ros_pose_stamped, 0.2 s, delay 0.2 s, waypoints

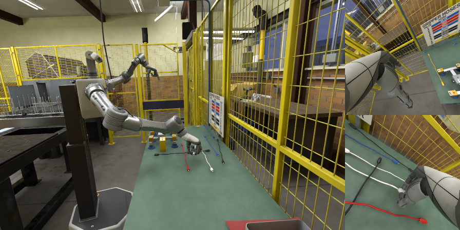R 614 -571 887, 0 0 -100, 88 -47 0, 0, tips 18 40 122, 19 64 123, 7 47 72, -11 44 64. L 578 264 1340, 0 0 -100, -100 0 0, 73, tips 9 10 133, 17 -112 134, 7 -47 81, -11 -44 72. Base. Camera 190 -1476 1369, 31 93 -22, 95 -32 -4
right_pose: {position: {x: 0.6143, y: -0.5708, z: 0.8874}, orientation: {x: 0.857, y: 0.515, z: -0.001, w: 0.001}}
right_gripper: {position: 0.0000}
right_thumb: {thumb_x: 0.0180, thumb_y: 0.0401, thumb_z: 0.1215}
right_index: {index_x: 0.0187, index_y: 0.0638, index_z: 0.1226}
right_middle: {middle_x: 0.0068, middle_y: 0.0471, middle_z: 0.0724}
right_ring: {ring_x: -0.0106, ring_y: 0.0439, ring_z: 0.0641}
left_pose: {position: {x: 0.5778, y: 0.2636, z: 1.3402}, orientation: {x: 0.707, y: -0.707, z: -0.001, w: 0.001}}
left_gripper: {position: 0.0735}
left_thumb: {thumb_x: 0.0087, thumb_y: 0.0101, thumb_z: 0.1330}
left_index: {index_x: 0.0165, index_y: -0.1121, index_z: 0.1343}
left_middle: {middle_x: 0.0066, middle_y: -0.0470, middle_z: 0.0806}
left_ring: {ring_x: -0.0110, ring_y: -0.0439, ring_z: 0.0716}
base: {forward: 0.0000, left: 0.0000, turn_left: 0.000}

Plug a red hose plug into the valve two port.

right_pose: {position: {x: 0.6146, y: -0.5706, z: 0.8946}, orientation: {x: 0.858, y: 0.514, z: 0.000, w: -0.003}}
right_thumb: {thumb_x: 0.0201, thumb_y: 0.0602, thumb_z: 0.1131}
right_index: {index_x: 0.0226, index_y: 0.0449, index_z: 0.1117}
right_middle: {middle_x: 0.0069, middle_y: 0.0482, middle_z: 0.0685}
right_ring: {ring_x: -0.0106, ring_y: 0.0449, ring_z: 0.0611}
left_pose: {position: {x: 0.5777, y: 0.2639, z: 1.3405}, orientation: {x: 0.707, y: -0.707, z: 0.000, w: 0.000}}
left_gripper: {position: 0.0734}
left_thumb: {thumb_x: 0.0088, thumb_y: 0.0099, thumb_z: 0.1331}
left_index: {index_x: 0.0168, index_y: -0.1124, index_z: 0.1348}
left_middle: {middle_x: 0.0068, middle_y: -0.0469, middle_z: 0.0813}
left_ring: {ring_x: -0.0110, ring_y: -0.0439, ring_z: 0.0715}
base: {forward: 0.0000, left: -0.0001, turn_left: 0.000}
